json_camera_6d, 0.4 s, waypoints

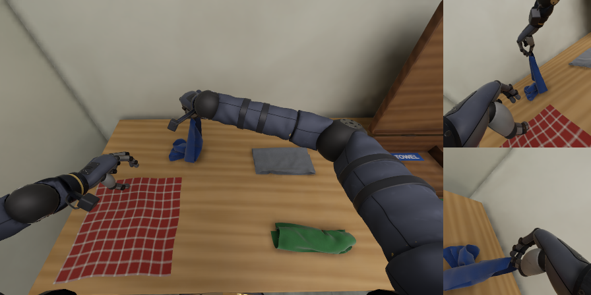R -107 -119 666, -1 31 95, -58 -77 25, 0, tips 16 42 123, 24 53 125, 6 53 124, -10 43 56, -22 41 51. L -282 84 553, 24 37 90, -17 93 -34, 50, tips 15 -14 125, 23 -79 125, 6 -80 125, -10 -40 66, -22 -39 59. Base. Head 0 50. Camera 670, 0 -64 -77
{"right": {"position": [-0.107, -0.119, 0.666], "rotation": [-0.813, 0.552, -0.184, -0.582, -0.774, 0.248], "gripper": 0.000, "thumb": [0.016, 0.042, 0.123], "index": [0.024, 0.053, 0.125], "middle": [0.006, 0.053, 0.124], "ring": [-0.010, 0.043, 0.056], "little": [-0.022, 0.041, 0.051]}, "left": {"position": [-0.282, 0.084, 0.553], "rotation": [0.955, 0.066, -0.288, -0.166, 0.926, -0.339], "gripper": 0.050, "thumb": [0.015, -0.014, 0.125], "index": [0.023, -0.079, 0.125], "middle": [0.006, -0.080, 0.125], "ring": [-0.010, -0.040, 0.066], "little": [-0.022, -0.039, 0.059]}, "base": [0.000, 0.000, 0.000], "head": [0.000, 0.872]}

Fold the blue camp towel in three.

{"right": {"position": [-0.068, -0.097, 0.694], "rotation": [-0.813, 0.543, -0.208, -0.582, -0.762, 0.283], "gripper": 0.000, "thumb": [0.017, 0.049, 0.120], "index": [0.023, 0.049, 0.124], "middle": [0.006, 0.050, 0.122], "ring": [-0.010, 0.043, 0.057], "little": [-0.022, 0.041, 0.052]}, "left": {"position": [-0.282, 0.084, 0.553], "rotation": [0.955, 0.066, -0.288, -0.166, 0.926, -0.339], "gripper": 0.051, "thumb": [0.015, -0.014, 0.125], "index": [0.023, -0.079, 0.125], "middle": [0.006, -0.080, 0.125], "ring": [-0.010, -0.041, 0.067], "little": [-0.021, -0.039, 0.059]}, "base": [0.000, 0.000, 0.000], "head": [0.000, 0.875]}
